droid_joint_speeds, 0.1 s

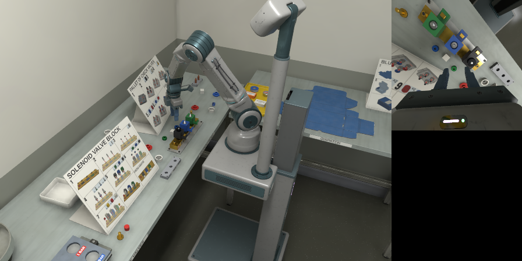R joints -37 30 -53 127 39 40 87, 442 -49 146, 0 0 -100, -76 64 0, 39. Torso joints 611. Base. Camera -262 1230 1148, 33 -73 -60, -91 -42 1

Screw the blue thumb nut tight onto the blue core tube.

[0.70, -0.01, 0.61, -0.23, -0.37, -0.09, -1.82, 0.65, 0.000, 0.000, 0.000, 0.00]
